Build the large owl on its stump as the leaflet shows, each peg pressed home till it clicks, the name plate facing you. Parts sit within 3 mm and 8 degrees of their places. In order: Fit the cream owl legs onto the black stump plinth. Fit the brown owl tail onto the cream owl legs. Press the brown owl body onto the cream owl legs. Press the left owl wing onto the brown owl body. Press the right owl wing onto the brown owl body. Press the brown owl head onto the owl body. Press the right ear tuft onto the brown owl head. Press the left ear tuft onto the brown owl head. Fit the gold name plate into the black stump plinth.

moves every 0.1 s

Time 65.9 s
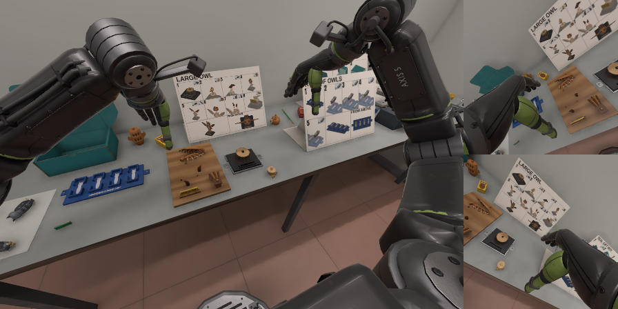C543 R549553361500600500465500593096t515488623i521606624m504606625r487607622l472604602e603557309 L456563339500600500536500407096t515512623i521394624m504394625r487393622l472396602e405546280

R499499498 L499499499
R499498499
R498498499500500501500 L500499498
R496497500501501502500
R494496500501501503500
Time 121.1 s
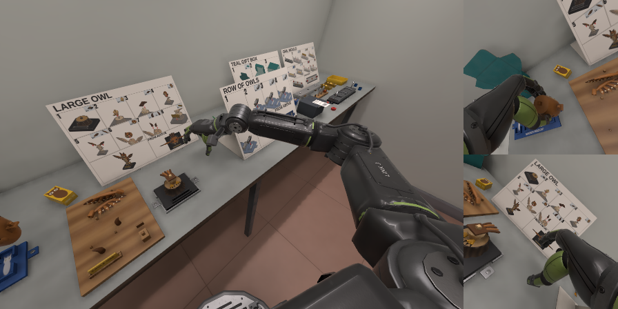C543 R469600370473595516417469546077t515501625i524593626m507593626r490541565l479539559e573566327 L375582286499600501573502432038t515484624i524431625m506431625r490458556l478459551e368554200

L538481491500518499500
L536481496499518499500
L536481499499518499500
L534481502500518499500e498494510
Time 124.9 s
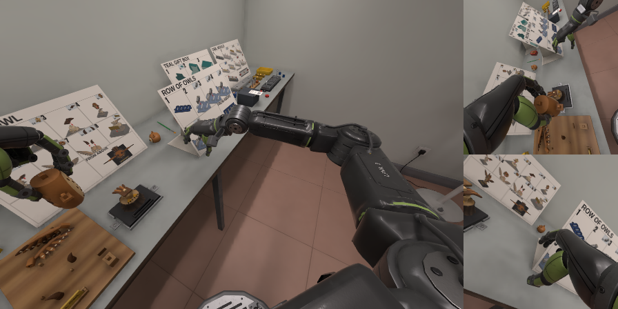C543 R469601370473595516417469546077t515501625i524593626m507593626r490541565l479539559e573567327 L418559297500600501489501401038t515484624i525431625m506431625r490458556l478459551e368548226

L501507509500514500500
L501508511501517500500
L501509512501518500500
L501509511500518501500
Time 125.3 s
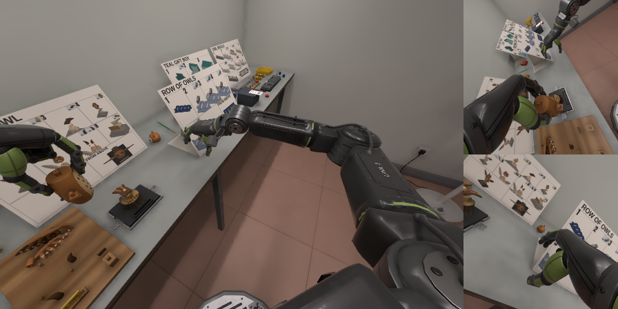C543 R469601370473595516417469546077t515501625i524593626m507593626r490541565l479539559e573567327 L418563302500600501465501406038t515484624i525431625m506431625r490458556l478459551e368551227

L501509511500518501500
L501508512501517500500
L501508512500518500500
L500509511500518500500
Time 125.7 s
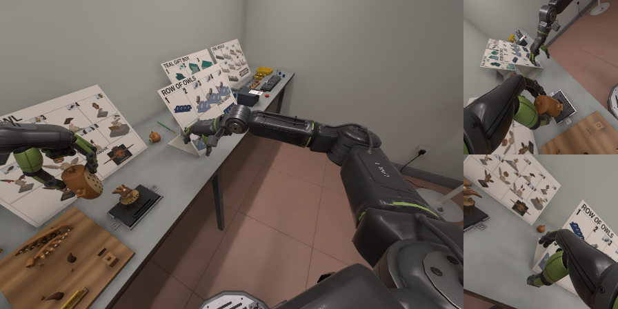C543 R469601370473595516417469546077t515501625i524593626m507593626r490541565l479539559e573567326 L418567308500600501441501419038t515484624i525431625m506431625r490458556l478459551e369555233

L501509511501518501500
L501509511501518501500
L501509511500518500500
L501509512500518500500e507504519
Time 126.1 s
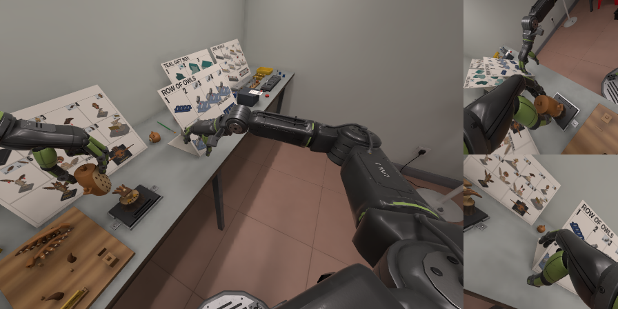C543 R469601370473595516417469546077t515501625i524593626m507593626r490541565l479539559e573566326 L418571312500600501423501436038t515484624i525431625m506431625r490458556l478459551e371558239

L501509512500518501500e508503520
L502508511501518501500e509503521
L502508511501517500500e509504519
L501509511500517500500e511502522
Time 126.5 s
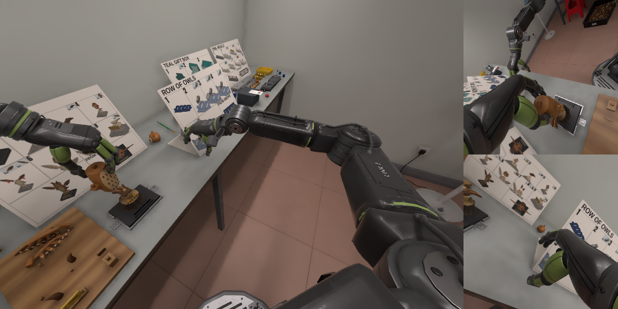C543 R469601370473595516417469546077t515501625i524593626m507593626r490541565l479539559e573567326 L418575318500600502408500460038t515484624i525431625m506431625r490458556l478459551e375560248

L501509511500517501500
L501509510501515501500
L501509508500513500500
L500510505500510500500
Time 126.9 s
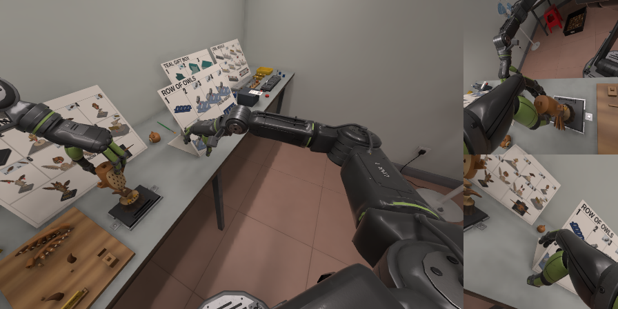C543 R469601370473595516417469546077t515501625i524593626m507593626r490541565l479539559e573567326 L418581323500600502401500486038t515484624i525431625m506431625r490458556l478459551e380561256

L500511503500506501500
L501510501500503501500
L500508499
hold
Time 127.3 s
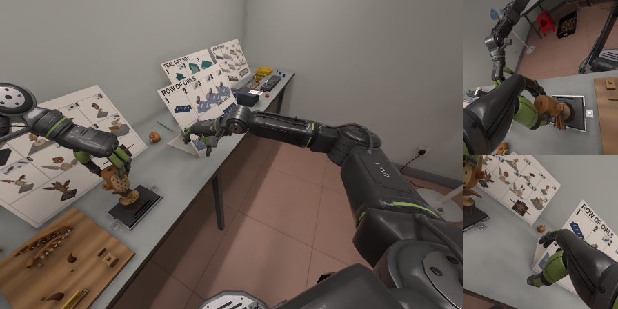C543 R469601370473595516417469546077t515501625i524593626m507593626r490541565l479539559e573567326 L418586324499600502400499492038t515484624i525431625m506431625r490458556l478459551e381563257

L500500499t502482497i498509498m500509497r499499500l500499500
hold
hold
L501500499500501500500
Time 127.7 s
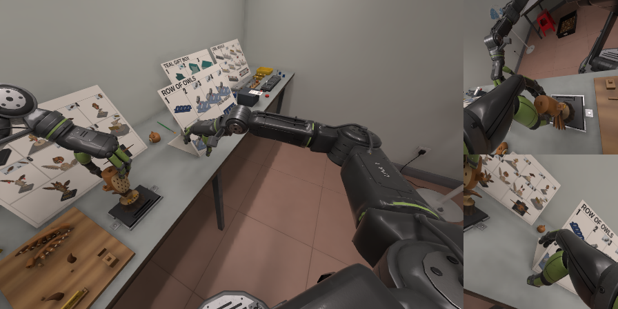C543 R469601370473595516417469546077t515501625i524593626m507593626r490541565l479539559e573567326 L418586324499600502400499492038t516484624i524431626m506431625r490457556l478458551e381563257

L501502499499503500500
L501503499499504500500
L501502500
L501501500
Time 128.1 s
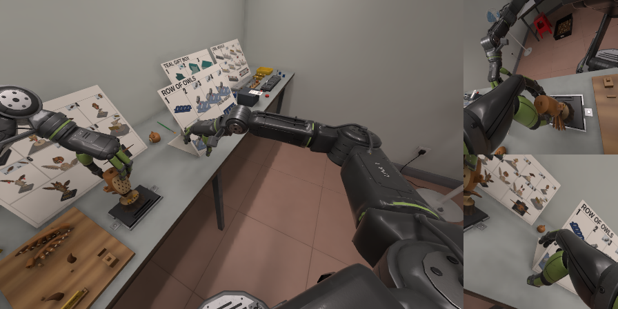C543 R469601370473595516417469546077t515501625i524593626m507593626r490541565l479539559e573567326 L418588324499600501400499496038t516484624i524431626m506431625r489457556l478458551e382564258

L501501499500500501500
L501502498
L500503499
L500504499
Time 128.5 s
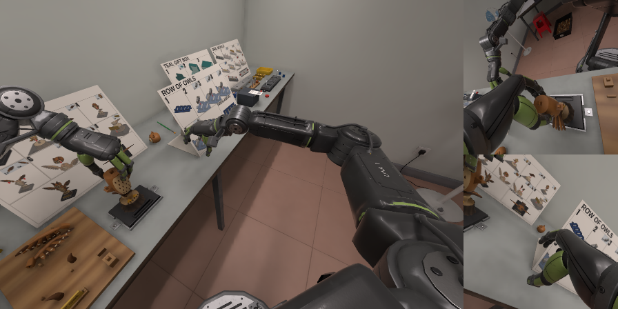C543 R469601370473595516417469546077t515501625i524593626m507593626r490541565l479539559e573567326 L418588324498600501400499496038t516484624i524431625m506432625r489457556l478458551e382564259

L500505499
L500499499
hold
hold
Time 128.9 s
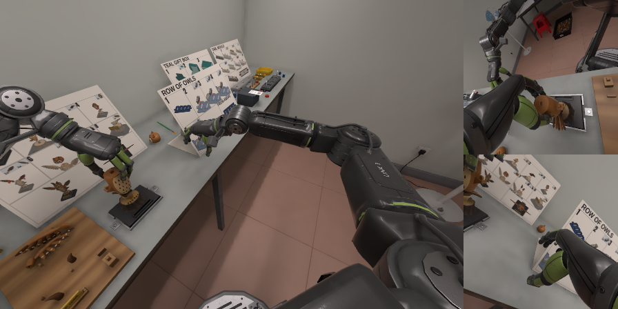C543 R469601370473595516417469546077t515501625i524593626m507593626r490541565l479539559e573567326 L419588325498600501400498496038t516484624i524431625m506432625r489457556l478458551e382564259

hold
hold
hold
hold
L500498499
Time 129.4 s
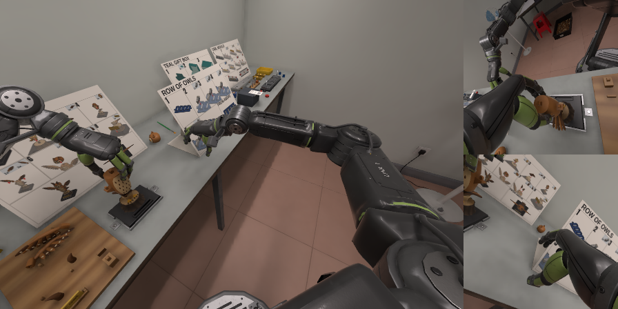C543 R469601370473595516417469546077t515501625i524593626m507593626r490541565l479539559e573567326 L419588325498600501400498496038t516484624i524431625m506432625r489457556l478458551e382564259

L500497499t500482497
L500498499499501500500
L500498498499502500500
L500499498
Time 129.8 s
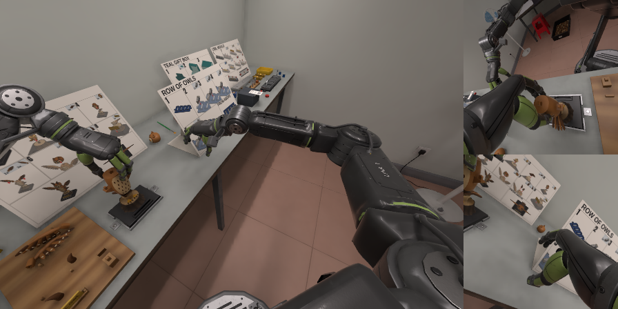C543 R469601370473595516417469546077t515501625i524593626m507593626r490541565l479539559e573567326 L418588324498600500400498498038t515484624i524431626m506431625r489457556l478458551e382563259

L500499499500501500500
L500500499
L500501499
L500501499
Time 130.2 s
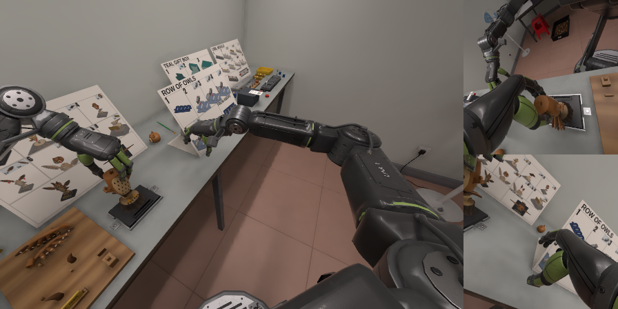C543 R469601370473595516417469546077t515501625i524593626m507593626r490541565l479539559e573567326 L418588324499600499400499498038t515484624i524431626m506431625r489457556l478458551e382564259

L501501499
L501502499
L500502499
L500502499
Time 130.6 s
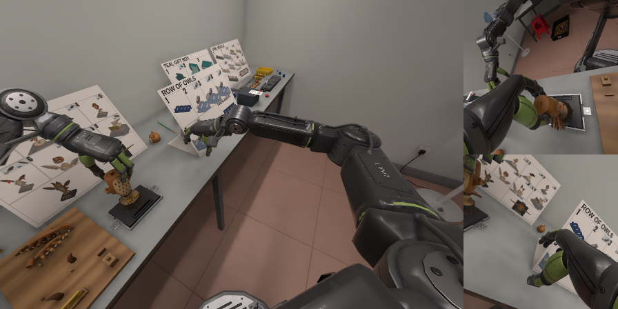C543 R469601370473595516417469546077t515501625i524593626m507593626r490541565l479539559e573567326 L418590324498600500400498498038t515484624i524431626m506431625r489457556l478458551e382564259

L501502499
L501502499
L500502499
L500503499
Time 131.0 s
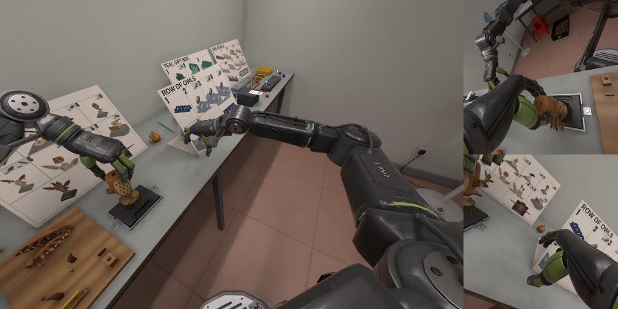C543 R469601370473595516417469546077t515501625i524593626m507593626r490541565l479539559e573567326 L418590324499600500400499498038t515484624i524431625m506432625r489457556l478458551e382565259

L500499499
hold
hold
hold
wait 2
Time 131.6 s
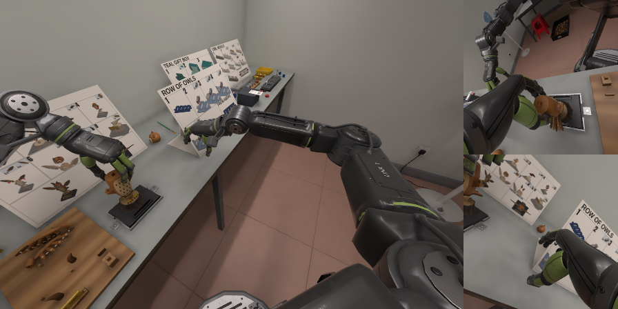C543 R469601370473595516417469546077t515501625i524593626m507593626r490541565l479539559e573567326 L418590324499600500400499498038t515484624i524431626m506431625r489457556l478458551e382565259

R501491499 Lt501484497i498508498m500508497
R501482499 Lt500493499i499504499m500504499
R500475499 Lt500501500i500499500m500499500
R500471499 L500497499t500502500i500497500m500497500
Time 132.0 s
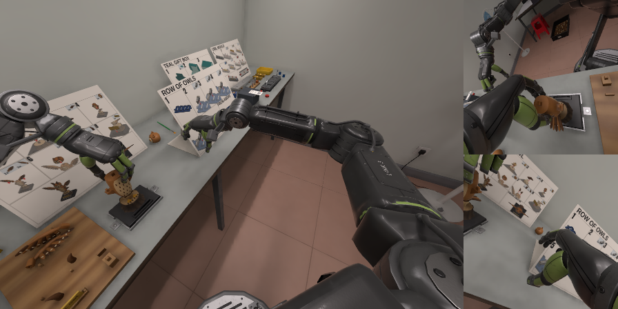C543 R469595370473595516417469546077t515501625i524593626m507593626r490541565l479539559e573564327 L418590324499600499400499498040t515485624i524430626m506431625r489457556l478458551e382565259

R500472499 L500491499t500504500i500495500m500495500
R500476499 L501483498t500501500m500496500r500500501l500500501
R500481499 L504476492i500495500m500495500r500501502
R501485499 L506474485t500492500i500501500m501500500r501503510l501503509
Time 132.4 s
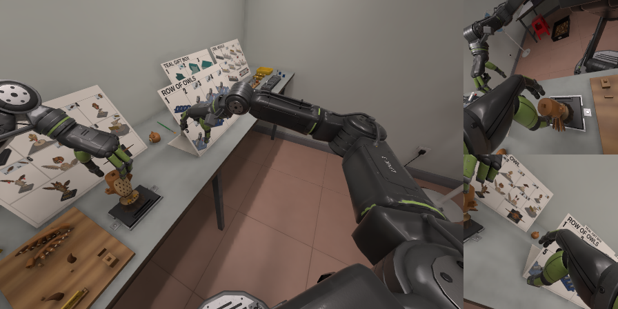C543 R469585370473595516417469546078t515501625i524593626m507593626r490541565l479539559e573560327 L419584323499600500400499498047t515487624i524425626m506425626r490457557l478458552e382562259

R501488499 L507479481m500501500
R500492499 L507485481t500493500i500505500m500504500l501502506
R500495499 L506489484t500498500i500501500m500501500
L505492488t500494499i500503499m500503499r500499499l500500499
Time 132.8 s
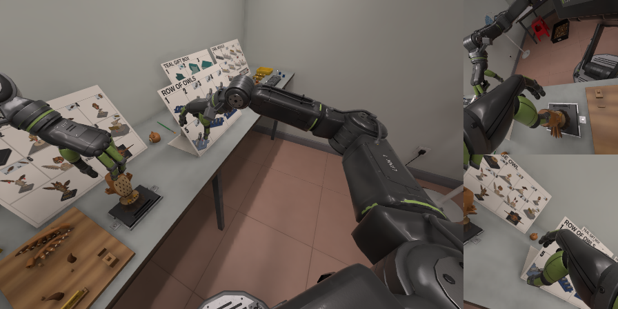C543 R469581370473595516417469546078t515501625i524593626m507593626r490541565l479539559e572558328 L422577316498600500400498498037t515480625i524428626m506428625r491460566l479461560e380561256

L505494491t500496500i500502500m500502500r499500500l501500500
L503496493t500496499i500503499m500503499l501500500
L502497495t500501500i500499500m500499500l500500501
Lt500501500i500500501m500501500
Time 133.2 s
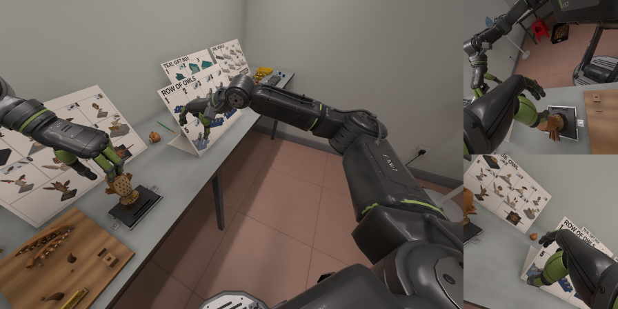C543 R469581370473595516417469546078t515501625i524593626m507593626r490541565l479539559e572558327 L423575313498600500400498498030t515476624i524431625m506430625r490460566l479461559e379561254

Li500499501m500500501
hold
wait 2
L500500499
hold
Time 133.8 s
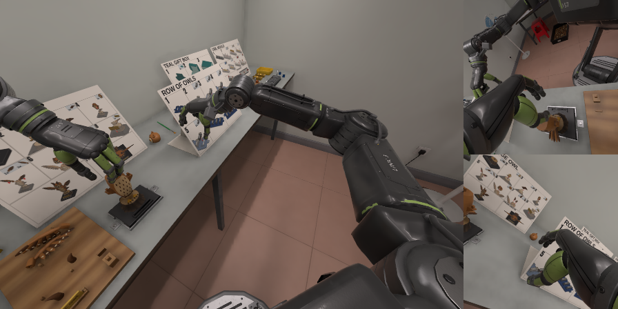C543 R469581370473595516417469546078t515501625i524593626m507593626r490541565l479539559e572558327 L423575313499600500400499498032t515477624i524430626m506430626r490460566l478461560e379561254

hold
hold
B500500503
B501499511
B501497523
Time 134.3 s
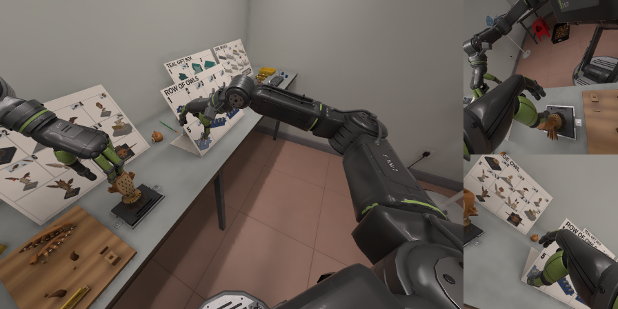C543 R469581370473595516417469546078t515501625i524593626m507593626r490541565l479539559e573558327 L423575313498600500400498498032t515477624i524430626m506430626r490460566l478461560e379561255

B501496535
B502495546
B503493555
B503492563
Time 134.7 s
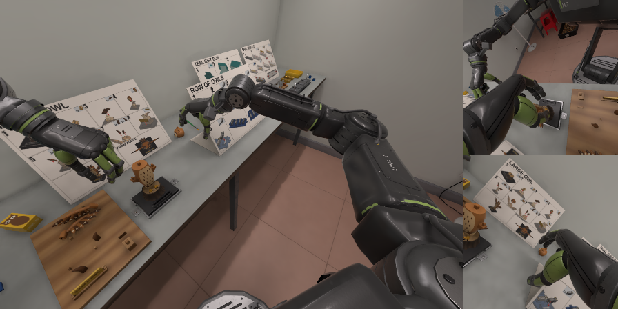C543 R469581370473595516417469546078t515501625i524593626m507593626r490541565l479539559e575558325 L423576313499600500400499498032t515477624i524430626m506430626r490460566l478461560e379561257

B504492569
B504492573
B504492576
B504492575
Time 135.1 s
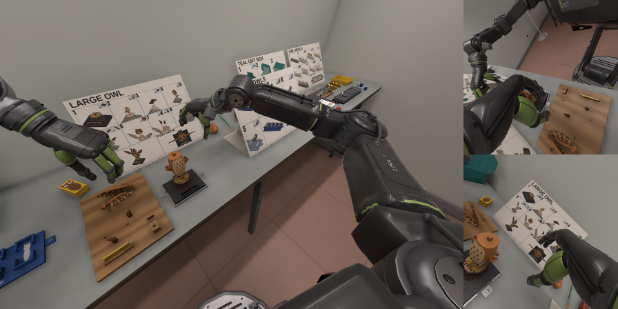C543 R469581370473595516417469546078t515501625i524593626m507593626r490541565l479539559e575558325 L423576313499600500400499498032t515477624i524430626m506430626r490460566l478461560e379561257

B504492572
B503492569
B503493563
B503494554
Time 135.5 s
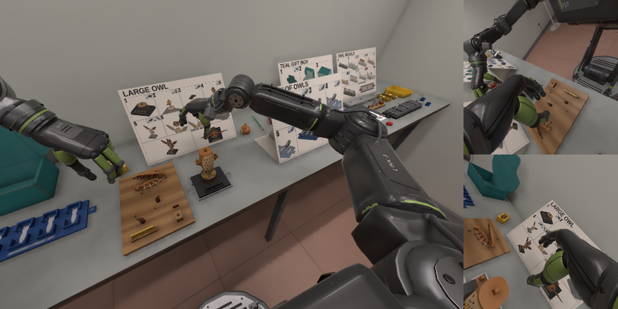C543 R469581370473595516417469546078t515501625i524593626m507593626r490541565l479539559e574558326 L423575313499600500400499498032t515477624i524430626m506430626r490460566l478461560e379561256

R500499499 B502495544
B501496534
B501497522
B501499510
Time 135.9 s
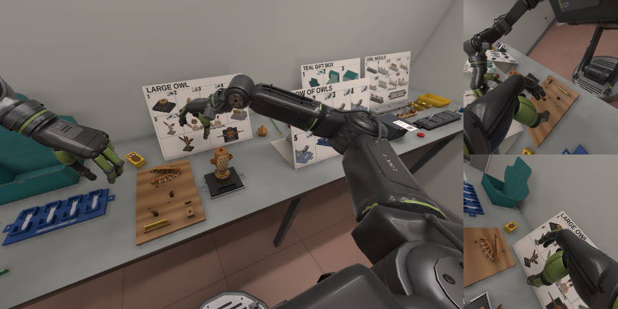C543 R469581370473595516417469546078t515501625i524593626m507593626r490541565l479539559e573558327 L423575313499600500400499498032t515477624i524430626m506430626r490460566l478461560e379561254

hold
hold
hold
hold
R501492499 L502501502500496500500
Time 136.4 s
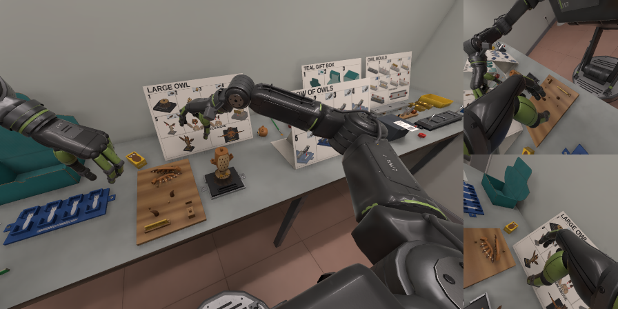C543 R469581370473595516417469546078t515501625i524593626m507593626r490541565l479539559e572558328 L423576313499600500400499498032t515477624i524430626m506430626r490460566l478461560e379561254

R502484498 L503503506500492500500
R509481494 L505506510499488500500
R518482490500499500500 L506508513499485499500
R527487485 L507508514500483499500
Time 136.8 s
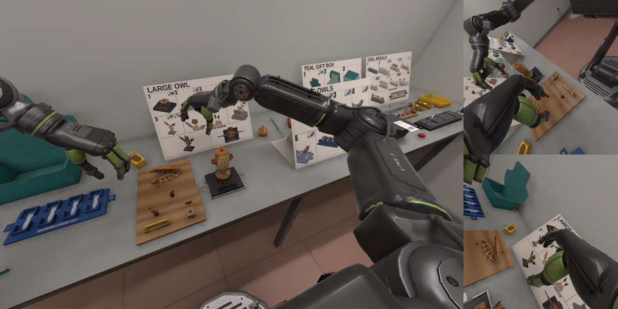C543 R473574368473595516417469546078t515501625i524593626m507593626r490541565l479539559e576556326 L425578317499600498402499481032t515477624i524430626m506430626r490460566l478461560e379562254

R533493481500499500500 L507508515500482500500
R535498480500498500500 L507508515499481500500
R535501480 L507508515500482499500
R535504480499498499500 L507509516500482499500
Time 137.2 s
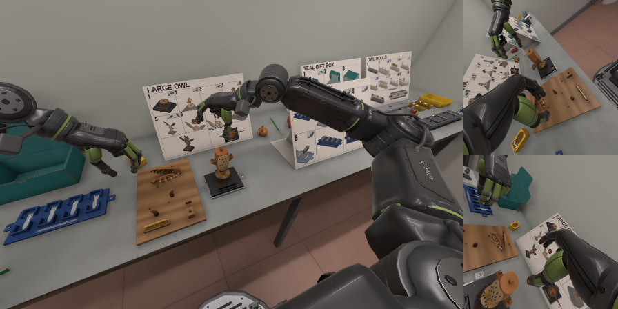C543 R488573360472595516416468544078t515501625i524593626m507593626r490541565l479539559e590556319 L427582324501600497411499454032t515477624i524430626m506430626r490460566l478461560e379564254

R534504480499498499500 L506509515500481499500
R534505479500498500500 L506509515500481499500
R534505479500498500500 L506509515500482499500
R534504480499498499500 L507509515500482499500e502500503
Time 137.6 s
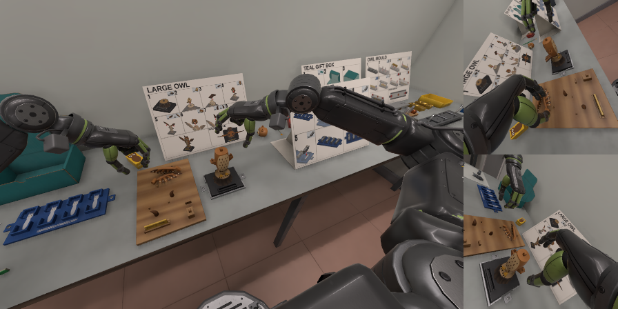C543 R503576351472595515415469542078t515501625i524593626m507593626r490541565l479539559e605557307 L430587332503600497428500431032t515477624i524430626m506430626r490460566l478461560e380565256

R534505480499498499500 L507508515500482499500
R534506480 L507508515500482500500
R534507480500498500500 L507509514500481500500
R534509481 L506509514501481499500
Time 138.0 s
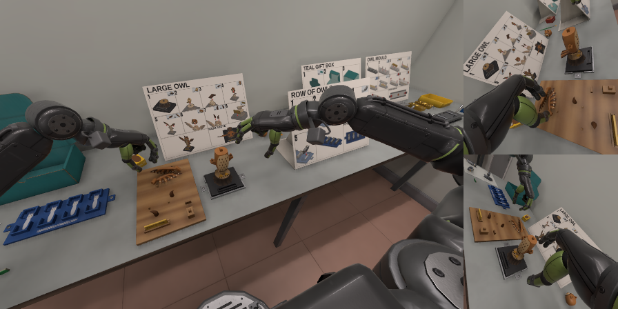C543 R518579342473595514414469540078t515501625i524593626m507593626r490541565l479539559e617555291 L434591339505600497450500413032t515477624i524430626m506430626r490460566l478461560e382566258

R533511482499499500500 L506509515501482499500
R531516482499499500500 L506509515500482499500
R527521484e512494464 L506509515500482499500
R521525487500499500500e507499473 L506509515500481499500
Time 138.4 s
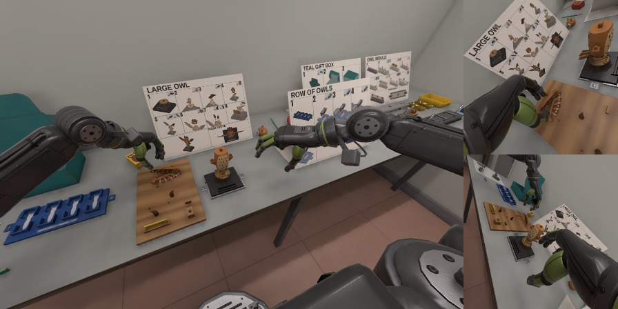C543 R532586334472595513413469539078t515501625i524593626m507593626r490541565l479539559e624551273 L437596346508600499476501403032t515477624i524430626m506430626r490460566l478461560e385567263

R514525491e504498482 L507509514501481499500
R507522495 L507509514501481499500
R502518497 L506509514501482499500
R500515499 L505510513500484499500
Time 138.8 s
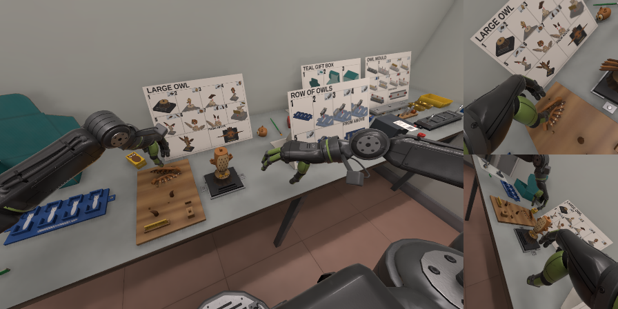C543 R536597332472595513413469538078t515501625i524593626m507593626r490541565l479539559e625550268 L440600353509600502505502400032t515477624i524430626m506430626r490460566l478461560e390569268

R500512499 L504510511500487499500
R499508499 L503511507501490500500
R499505499 L502512504501493500500
L501511501
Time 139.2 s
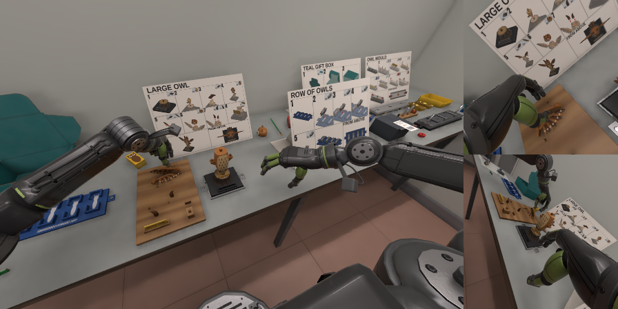C543 R536601332472595513413469538078t515501625i524593626m507593626r490541565l479539559e625550268 L441606357510599504521502402032t515477624i524430626m506430626r490460566l478461560e395571272

L500508499
L500504499
hold
hold
hold
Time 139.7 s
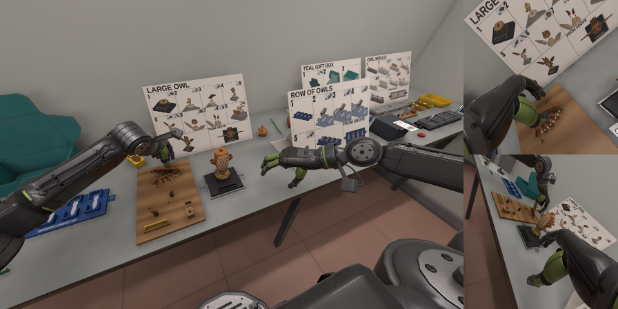C543 R536601332472595513413469538078t515501625i524593626m507593626r490541565l479539559e625550269 L442608358510599504521502402032t515477624i524430626m506430626r490460566l478461560e395573271

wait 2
L498499499
R498499499
hold
L499498498
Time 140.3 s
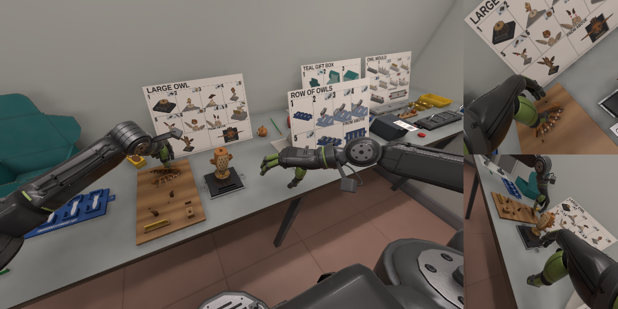C543 R536601332472595513413469538078t515501625i524593626m507593626r490541565l479539559e625551269 L441608358510599504521502402032t515477624i524430626m506430626r490460566l478461560e395573271

hold
L499500499500499500500
L499507499501499500500e499501499
L499514498
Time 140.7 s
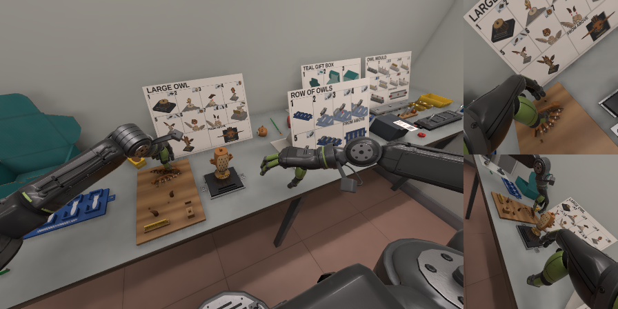C543 R536601332472595513413469538078t515501625i524593626m507593626r490541565l479539559e625550269 L441610357510599505522502402032t515477624i524430626m506430626r490460566l478461560e395573271

L499516498501499499500
L499515498
L499511499
L500507499
